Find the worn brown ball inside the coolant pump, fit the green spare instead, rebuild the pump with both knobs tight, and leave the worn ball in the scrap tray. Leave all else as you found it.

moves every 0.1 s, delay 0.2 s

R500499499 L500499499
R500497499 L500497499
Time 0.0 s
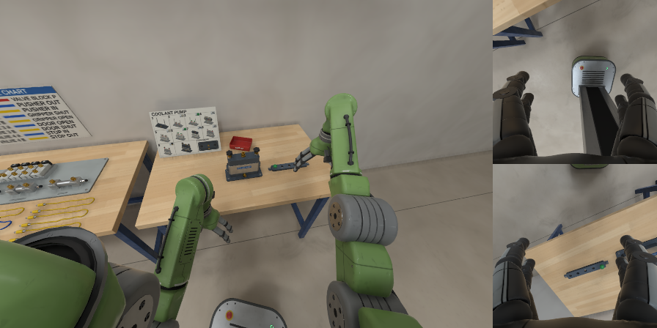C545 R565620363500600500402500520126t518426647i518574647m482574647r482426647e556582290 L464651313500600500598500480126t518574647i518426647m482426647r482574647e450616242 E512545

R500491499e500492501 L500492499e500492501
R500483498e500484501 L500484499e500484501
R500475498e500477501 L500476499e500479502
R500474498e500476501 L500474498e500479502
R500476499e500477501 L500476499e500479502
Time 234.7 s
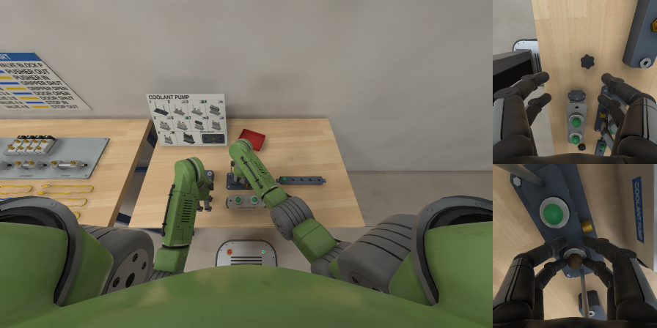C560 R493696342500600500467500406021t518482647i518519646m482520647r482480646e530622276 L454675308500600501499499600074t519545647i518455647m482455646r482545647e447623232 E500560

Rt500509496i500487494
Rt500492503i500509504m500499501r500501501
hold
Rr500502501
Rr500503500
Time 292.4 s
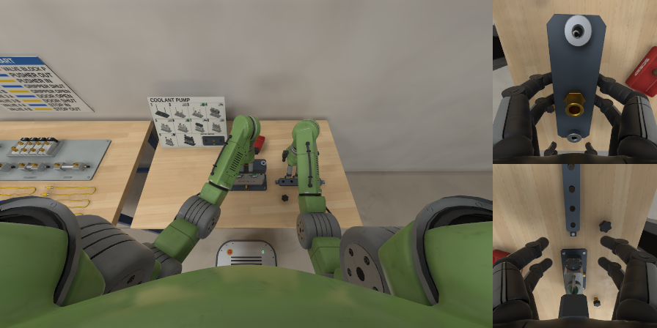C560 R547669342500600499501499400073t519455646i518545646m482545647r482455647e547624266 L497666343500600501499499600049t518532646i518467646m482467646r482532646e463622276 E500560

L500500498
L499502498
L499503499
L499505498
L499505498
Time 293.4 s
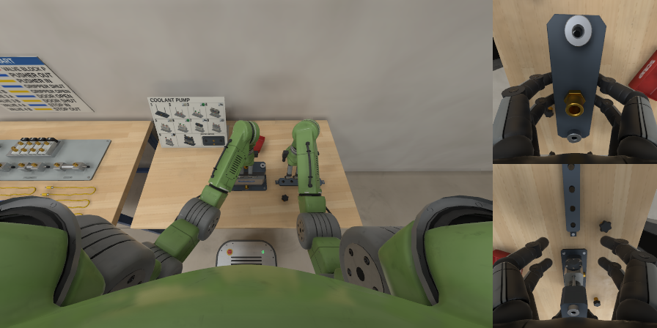C560 R547669342500600499501499400073t519455646i518545646m482545647r482455647e547624266 L497672343500600501499499600049t518532646i518467646m482467646r482532646e463625275 E500560

L499500498
hold
hold
L499498498
L500499498
hold
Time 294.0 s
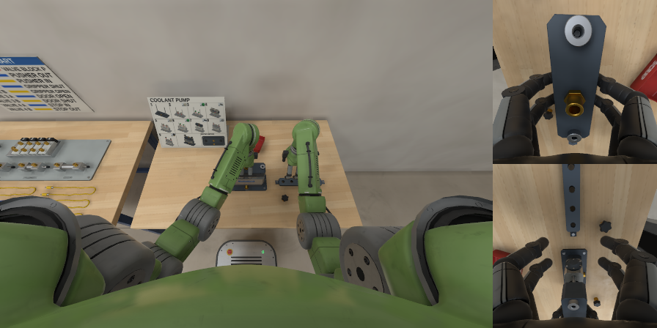C560 R547669342500600499501499400073t519455646i518545646m482545647r482455647e547624266 L497674343500600501499499600049t518532646i518467646m482467646r482532646e463626274 E500560

L499499499
L499500499
L499500499
L499500498
L499500499
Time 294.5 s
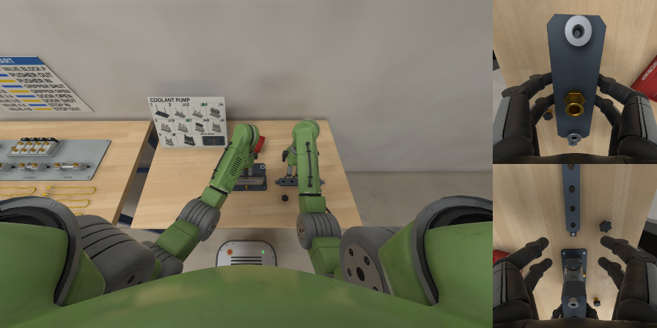C560 R547669342500600499501499400073t519455646i518545646m482545647r482455647e547624266 L497675343500600501499499600049t518532646i518467646m482467646r482532646e463626274 E500560

L499500499
L499500499
L499500499
L499500499
L500500499
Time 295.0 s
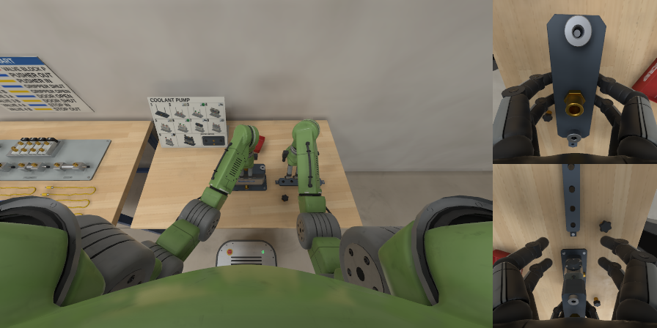C560 R547669342500600499501499400073t519455646i518545646m482545647r482455647e547624266 L497676343500600501499499600049t518532646i518467646m482467646r482532646e463627274 E500560

L500500499
hold
L499499499
hold
hold
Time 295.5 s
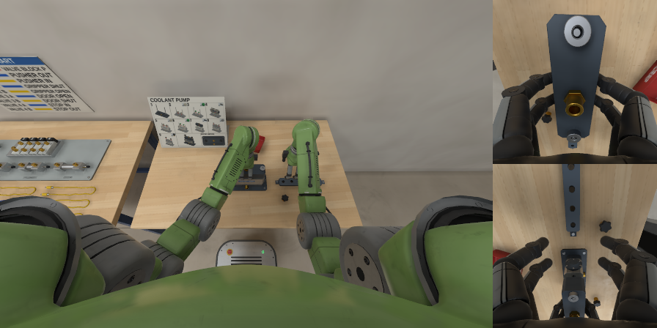C560 R547669342500600499501499400073t519455646i518545646m482545647r482455647e547624266 L497678343500600500499500600049t518532646i518467646m482467646r482532646e463627275 E500560

hold
L500498498
L500499498
L500500498
L500500499
L499501499
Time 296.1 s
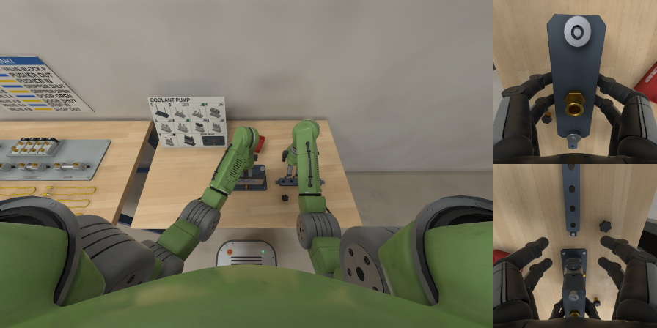C560 R547669342500600499501499400073t519455646i518545646m482545647r482455647e547624266 L497679343500600501499499600049t518532646i518467646m482467646r482532646e463627274 E500560

L499501498
L500501498
L500501498
L500500498
L500500498
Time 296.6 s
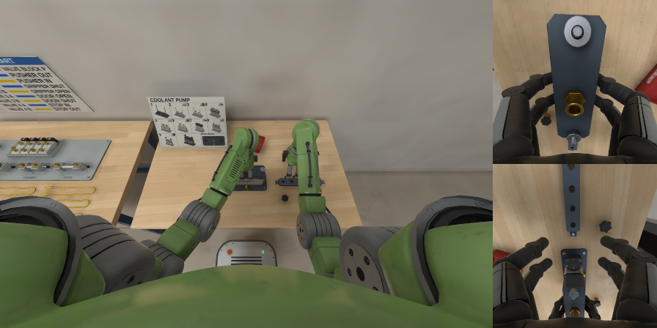C560 R547669342500600499501499400073t519455646i518545646m482545647r482455647e547624266 L497680343500600501499499600049t518532646i518467646m482467646r482532646e463628274 E500560

L500500499
hold
Lt500468487i500546477
Lt500465484i500548475m500548475r500452474
L502500498
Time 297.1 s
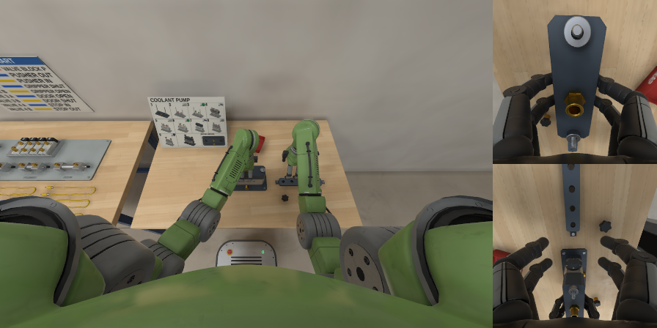C560 R547669342500600500501500400073t519455646i518545646m482545647r482455647e547624267 L497681343500600501499499600043t518529646i518470646m482470646r482529646e463628274 E500560

hold
Lt500467486i500547477m500547477r500454477
L503503498t500483496i500525493m500525493r500476493
L503501497t500501500i500501500m500501500r500500501
Li500499500m500499500r500501500
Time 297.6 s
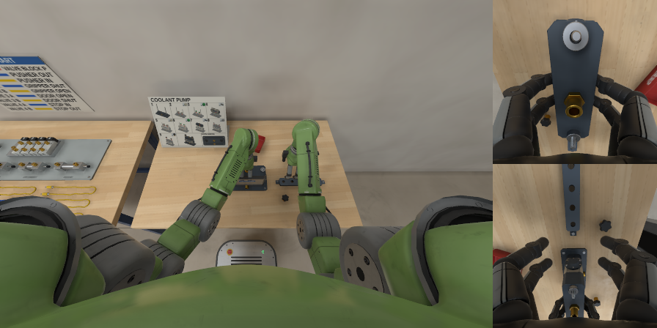C560 R548669342500600500501500400073t519455646i518545646m482545647r482455647e547624267 L497681343500600501499499600043t518528645i518470646m482470645r482529645e463628275 E500560

Lt500501500i500499500m500499500r500501500
Lt500500499i500499500m500499500
Lt500502500i500498500m500498500r500501500
Lt500509500i500491500m500491500r500509500
Lt500514501i500486500m500486500r500515500
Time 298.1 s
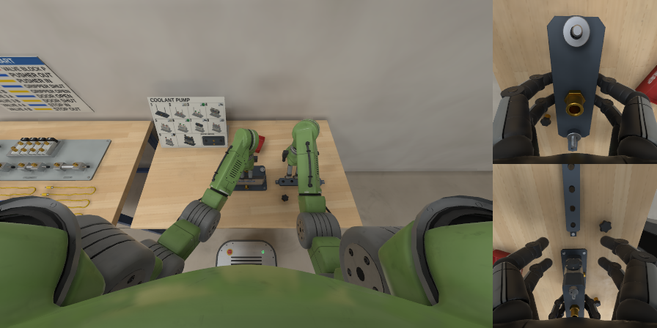C560 R547669342500600499501499400073t519455646i518545646m482545647r482455647e547624267 L497681343500600501499499600050t519532646i518467646m482467646r482533646e463628274 E500560

Lt500511501i500490501m500490501r500512500
Lt500505501r500506500
L499500500r500501500
L498500500t500499500r500499500
Li500501500
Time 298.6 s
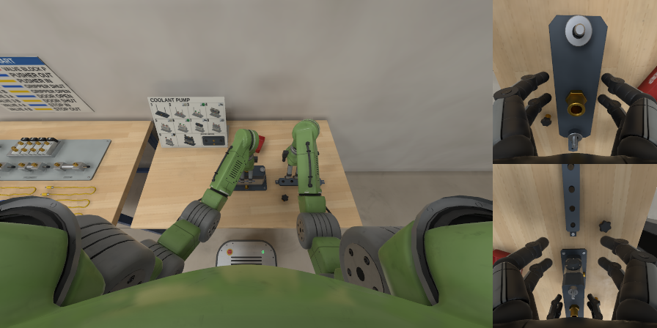C560 R547669342500600500501500400073t519455646i518545646m482545647r482455647e547624267 L497681343500600501499499600075t519546647i518454647m482455647r482546647e463628274 E500560

hold
hold
R499501499e500505501 L499496500e501504503
L499492500
L500490500500498500500
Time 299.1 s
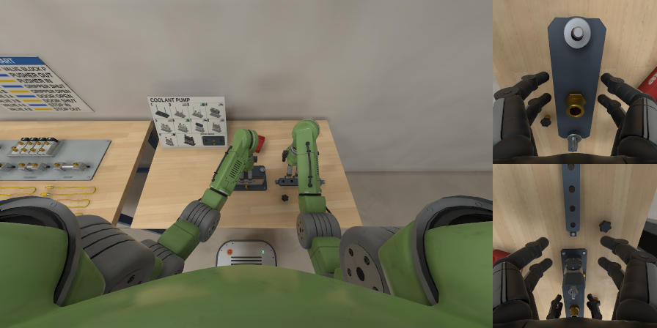C560 R547669342500600500501500400073t519455646i518545646m482545647r482455647e547623267 L497681343500600501499499600074t519545647i518455647m482455647r482545647e463628274 E500560

R500498499 L499490499500496500500
L499490497499494500500
L498486497500491500500
L497483495500488500500
L495481493500486500500
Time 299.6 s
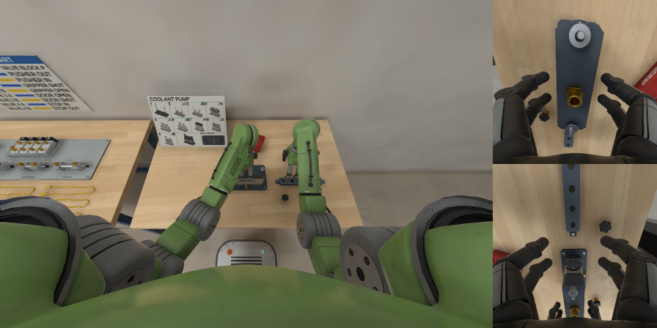C560 R547668342500600500501500400073t519455646i518545646m482545647r482455647e547623267 L496675343500600500492500600074t519545647i518455647m482455647r482545647e463627275 E500560

L492477492500484500500
L489476491499482500500
L487478489499481500500e494488493
L485481488500481500500t500499500i500501500m500502500r500498500e492485490
L482484487500481500500t500496500i500506500m500506500r500494500
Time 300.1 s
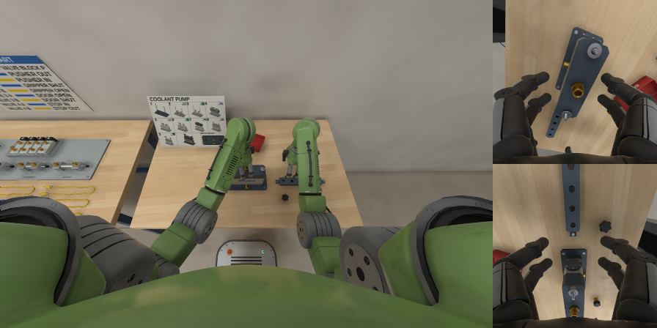C560 R547668342500600499501499400073t519455646i518545646m482545647r482455647e547623267 L493664339501600501464499593074t519545647i518455647m482455647r482545647e461624273 E500560

L479487486499481501500t500498500i500502500m500502500r500498500e490486486
L477490486499481501500t500496500i500505500m500505500r500494500e489485484
Rt500501501i500499501m500499500r500501500 L476494485499481500500t500499500i500501500m500501500r500499500
R500500497 L477498486500481500500i500500499r500501500
R500500494 L478500487500482501500t500499500i500500499r500501500
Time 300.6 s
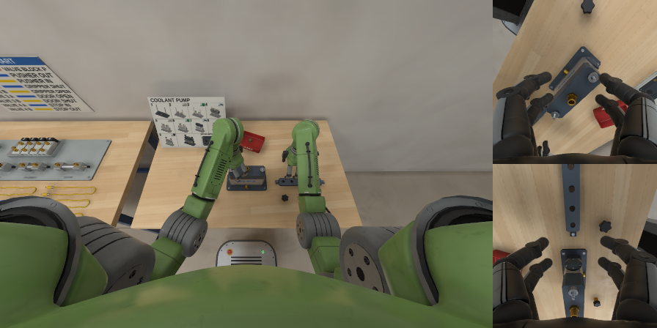C560 R547670342500600499501499400073t519455646i518545646m482545647r482455647e547624267 L482658333500600501434500575066t519541647i518459647m482459647r482540647e456619265 E500560

R501500491501499500500t500504500i500494500m500495500r500505500 L479503486499482501500
R503500489501498500500t500502500i500498500m500498500r500502500 L480505484499481500500i500501500m500501500e492502483
R504502485500497500500t500504499i500494499m500494499r500506499 L479508484500481500500t500496500i500506500m500506499r500493500
R503504483499497499500t500501500i500499500m500499500r500501500 L480509485500481501500t500498500i500502501m500502500r500498500e493502482
R502506482500497499500i500501500e500508486 L481512486499481501500t500496500i500506500m500505500r500495500
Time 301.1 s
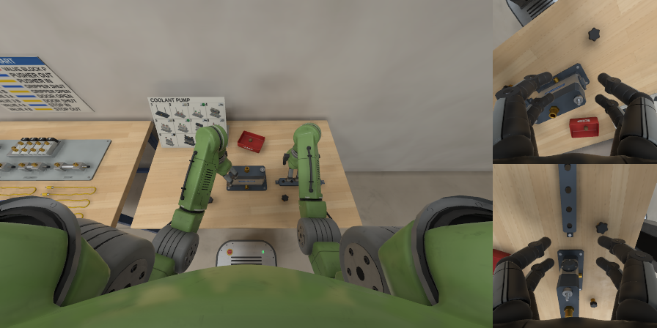C560 R548670338500600500503500400066t519458647i518541647m482542647r482458647e547625263 L471660325500600501412500547064t519540647i518460646m482460647r482541647e451620256 E500560

R502508483500496500500i500501500m500501500 L482515487499481500500t500499500i500501500m500501500r500499500
R502509483500496500500 L484516489500482500500i500499500m500499500r500499500e496510486
R502510484500496500500t500501500i500499500m500499500r500501500 L486516490500482500500i500499500m500499500
R503513484499496500500t500505499i500493499m500493499r500507499 L487518489500481500500
R503514487500496500500t500502500i500499500m500498500r500502500 L488518489500481501500m500501500
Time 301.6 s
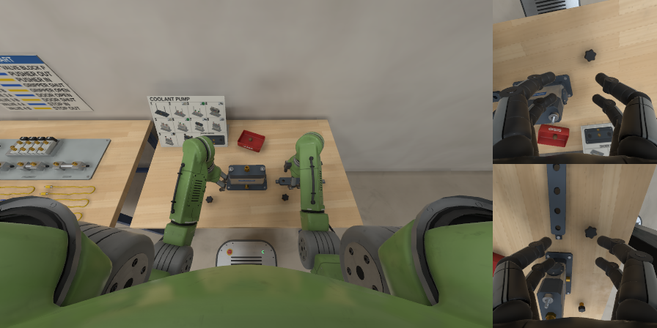C560 R550672330500600500510500400064t519459647i518540647m482540647r482459647e547627255 L462665319500600500401500514057t519537647i518464646m482463647r482537647e448623247 E500560

R502517488500496500500t500505499i500494499m500494499r500506499 L489520490500481501500t500495499i500506499m500506499r500494499
R502518489500497500500t500500501i500501500m500501500r500499500 L491522492500481500500t500498500i500502500m500502500r500498500
R502518490500497500500t500499500 L492524493500481500500t500495499i500506499m500506499r500493499
R502518491500496500500t500499500r500499500 L493525493500482500500t500500501i500499500m500499500r500501500
R501519493500496500500m500500501 L494525493500482500500t500501500
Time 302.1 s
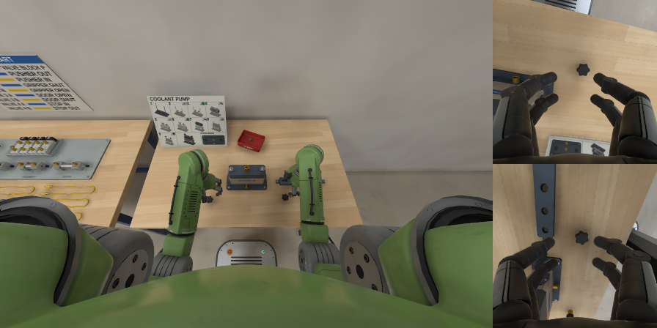C560 R551681324500600500516500401056t519463647i518536646m482536646r482464646e547631248 L456676315500600500402500479051t519534646i518466646m482466646r482533646e447629241 E500560

R501519494500496500500i500500501 L495525494501482500500i500498501m500498501
R501519495500497500500t500504500i500494500m500494500r500506500 L497524496501483500500
R501517496501497500500t500502500i500498500m500498500r500502500 L498522497500485500500
R501514498501497500500t500504500i500494499m500494499r500506500 L499518498500487500500
R501511498t500501500i500499500m500499500r500501500 L500515499500489500500
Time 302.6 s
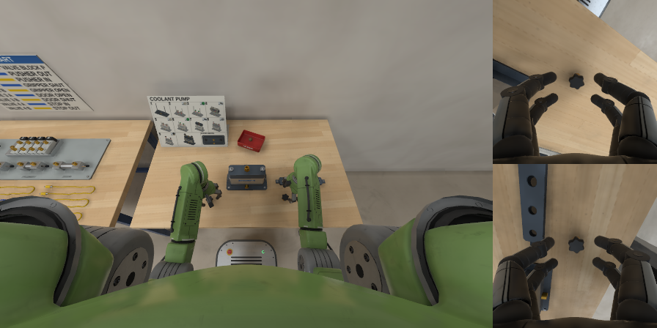C560 R552691321500600500523500403054t519465646i518535647m482534647r482466646e547634244 L453690312500600500414500448053t519535646i518466647m482466647r482534646e447635236 E500560

R501508498500498500500i500501500m500501500r500499500 L500511500500492500500
R501505499 L500507500501495500500
Ri500501500 L499503500
R500500499 L500501500500499500500
hold
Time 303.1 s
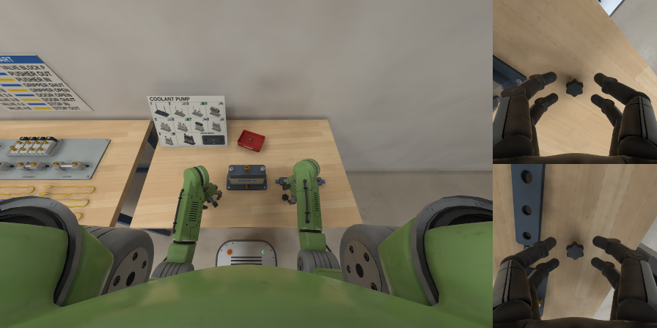C560 R552696320500600500526500404051t519466646i518534646m482534647r482466646e547636243 L453696312500600500424500436053t519535646i518466647m482466647r482534646e447637236 E500560

L500499499
hold
hold
L500499499
L501498499
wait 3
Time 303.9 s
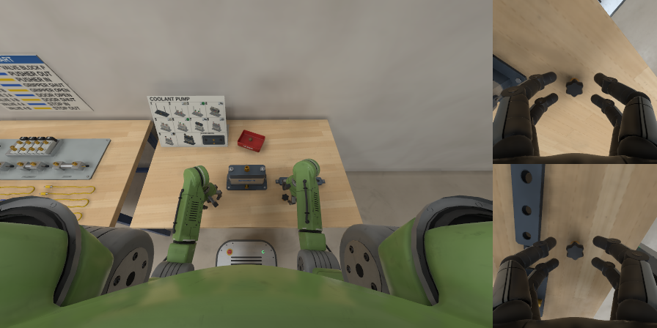C560 R552696320500600500526500404051t519466646i518534646m482534647r482466646e547636243 L453696312500600500424500435053t519535646i518466647m482466647r482534646e447637236 E500560

R499501499m500499500r500501500 L500502500t500499500i500503499m500503499r500498500
R499503499r500500501 L500504501t500495499i500508498m500509498r500492499
R500506499t500504499i500494499m500494499r500506499 L499507501t500498500i500503500m500503500r500497500
R500508499t500501500i500498500m500499500r500502500 L498510500t500494499i500509499m500509499r500491499
R500509499t500504499i500494499m500494499r500506499 L499511500t500501501i500497501m500497501r500503501
R500509498t500500501i500500501m500500501r500500501 L500510500t500501501r500503501
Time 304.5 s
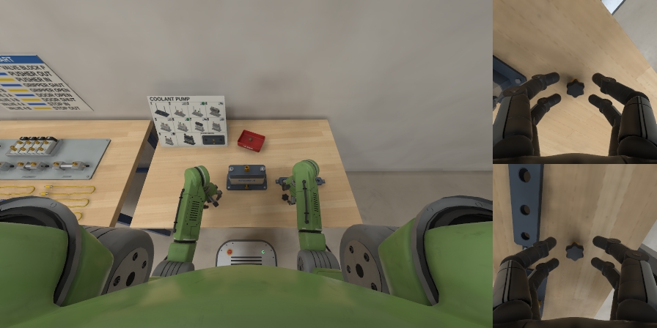C560 R552698320500600500526500404049t519467646i518533646m482532646r482467647e547636243 L453698313500600500424500435044t519531646i518471646m482471646r482529646e447638236 E500560

R500509498i500501501m500501501r500499501 L500509500i500495501
R500509499i500502501m500502501 L499510499t500499500i500499500m500498500r500501500
R500507500 L499508499t500499500
R500504499 L499505499
R500502499
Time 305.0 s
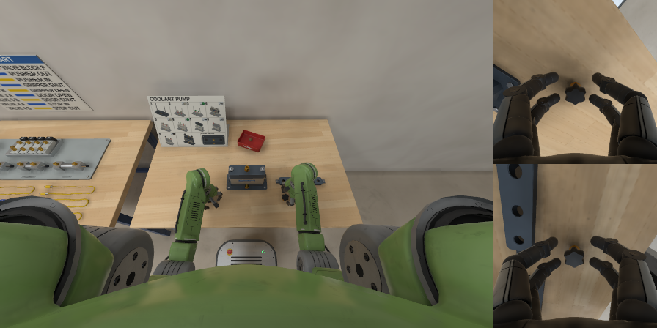C560 R552703320500600500526500404046t519469647i518531647m482531647r482469647e547637243 L453703313500600499424499435047t519532647i518469646m482469647r482531647e447639237 E500560

L500501499
hold
hold
R499499500t500501500i500499500m500499500r500501500 L499498500t500498500i500502500m500502500r500498500
R499500501t500505499i500493499m500493499r500507499 Lt500495499i500506499m500506499r500494499
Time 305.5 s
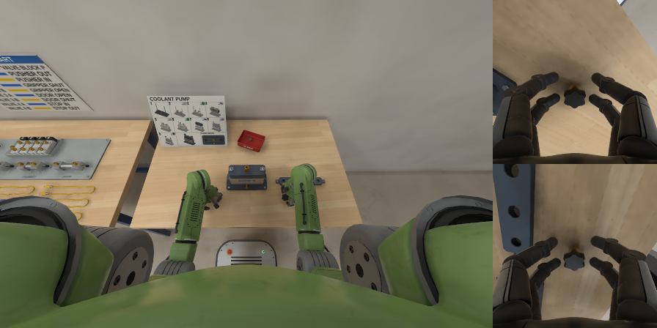C560 R552704320500600500526500404046t519469647i518531647m482531647r482469647e547637243 L453705313500600500424500435045t519531647i518469646m482469646r482531646e447639237 E500560

R499500501t500502500i500498500m500498500r500502500 L499499499t500499500i500501500m500502500r500498500
Rt500501500
Rm500502500
Rt500503500i500497500m500497500r500503500 Lt500497500i500502500m500502500r500498500
Rt500505500i500495500m500494500r500506500 Lt500495500i500508500m500508500r500496500
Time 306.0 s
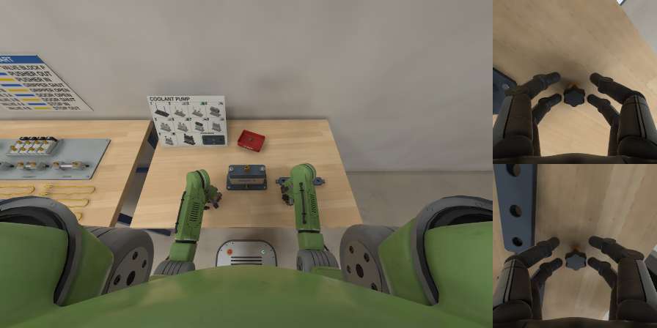C560 R552704320500600500526500404041t519471647i518528647m482528647r482472647e547637243 L452705313500600500424500435042t519529647i518471646m482471646r482528646e447639236 E500560

Rt500505500i500495500 Lt500495500i500510500m500504500r500495500
Rt500505500i500495500m500495500r500506500 Lt500495500i500504500m500504500r500496500
Rt500505500i500495500m500499500r500501500 Lt500495500i500504500m500499500r500501500
Rt500503499i500495499m500493498r500507498 Lt500498499i500503499m500504499r500496499
Rt500510496i500484494m500481493r500519493 Lt500491497i500516495m500517495r500483495
Rt500517492i500474487m500469486r500531486 Lt500482492i500528487m500531487r500469487
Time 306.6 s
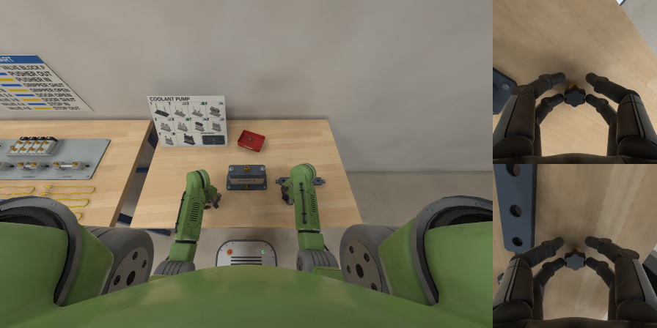C560 R552704320500600500526500404027t519479647i518522647m482525647r482476647e547637243 L452705313500600500424500435026t519522647i518479646m482475647r482525647e447639237 E500560

Rt500517492i500475488m500467485r500533485 Lt500476488i500533481m500539480r500461480
Rt500509496i500488494m500469486r500531486 Lt500486493i500519489m500535483r500465483
Rt500503499i500497499m500473489r500527489 Lt500510505i500482508m500503501r500496501
Rt500501500i500500501m500477491r500524491 Li500482508m500504501r500495501
Rt500499501i500502502m500479493r500521493
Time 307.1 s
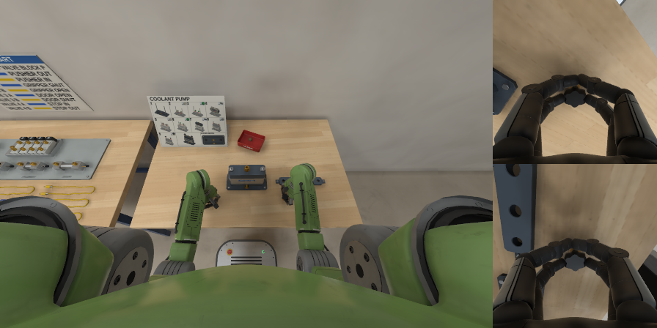C560 R552704320500600500526500404000t518491641i518502639m482523646r482477646e547637243 L452705313500600500424500435000t519509641i518499638m482478646r482523646e447639236 E500560

Rt500490505i500516507m500496501r500504501 Lm500507499r500492499
Rm500495500r500505500 Lr500491499
Rt500493503m500493500r500506500 Lm500508498r500490498
Rm500492499r500508499 Lm500509498r500489498
R500500500m500491498r500509498 Lm500510497r500489497
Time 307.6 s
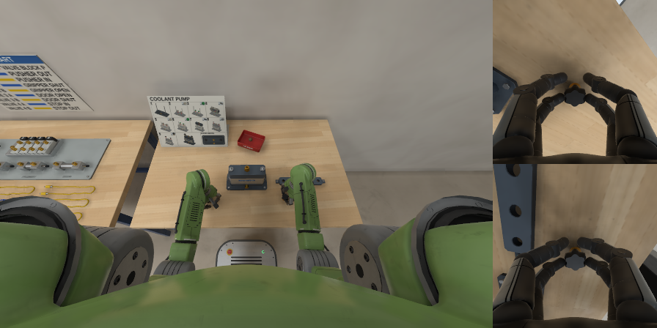C560 R552704321500600500526500404015t519483646i518514645m482524648r482476648e547637244 L452704313500600500424500435021t519519646i518481646m482477648r482524648e447639237 E500560

R500497500500499500500m500490498 Lm500511497r500488497
R500492501500498500500m500489497r500510497 Lm500512497r500487496
R499487501500497500500m500488497r500511497 Lm500512497r500486496
R499483501500497500500r500512497 Lm500513496
R499479501500496500500m500487496r500512496 Lm500514496r500485495
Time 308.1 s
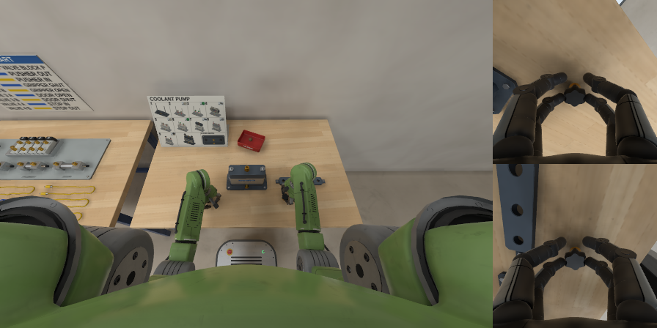C560 R552703321500600500528500404022t519481647i518519646m482524648r482477648e547637244 L452704313500600500424500435021t519519646i518481646m482477648r482523648e447639237 E500560

R498475502500494500500m500486496r500513496 Lm500515496r500484495
R497471504500493500500m500485495r500514495
R497468506500493500500m500484495r500515495 Lm500516495r500483494
R496466506500493500500 Lm500517495r500482494
R494466506499492500500m500483494r500516494 Lm500518494
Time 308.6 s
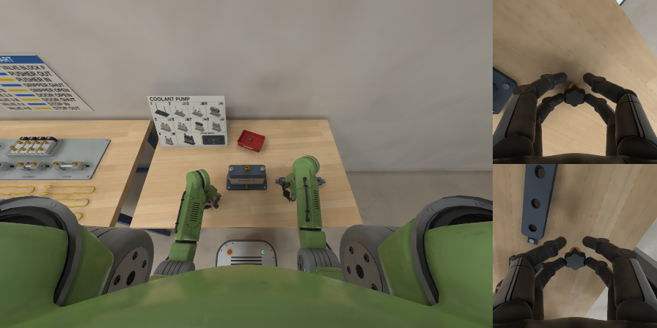C560 R551691322500600500536500407022t519481647i518519646m482523648r482477648e547635245 L452704313500600500424500435021t519519646i518481646m482477648r482523648e447639237 E500560

R492467508499492500500m500482494r500517494 Lr500481493
R490467510499492500500 Lm500519494r500480493
R488468511500493500500m500481493r500518494 Lm500520493
R485470511500493500500m500480493r500519493 Lm500521493r500479492
R483473512500492500500
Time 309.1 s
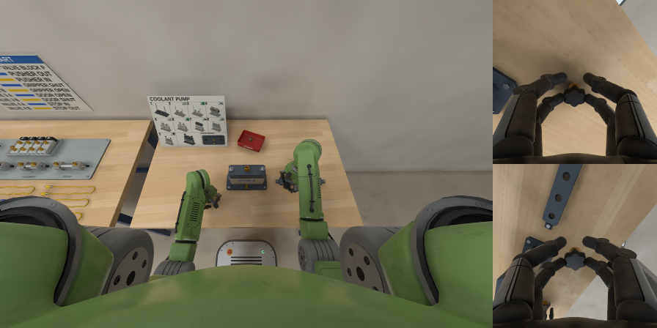C560 R547673326500600500549500413022t519481647i518519646m482523648r482477647e547629251 L452705313500600500424500435021t519519646i518481646m482477648r482523647e447639237 E500560

R481475513500492500500m500479492r500520493 Lm500522492r500478491
R479479515500492500500r500521492 Lm500523492r500477491
R476482518500492501500m500478491r500522492
R475487519500493501500m500477491 Lm500524491r500476491
R475490518500493500500r500523491 Lm500525491
